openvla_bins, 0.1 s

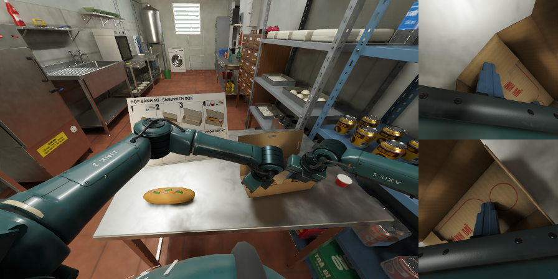R 325 153 562, -5 56 82, 91 36 -19, 0. L 163 168 534, 2 55 83, 75 -56 35, 0. Base. Camera 1296, 0 -80 -60

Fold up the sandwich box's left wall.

128 128 128 128 128 128 0 127 124 126 127 127 129 0 128 128 128
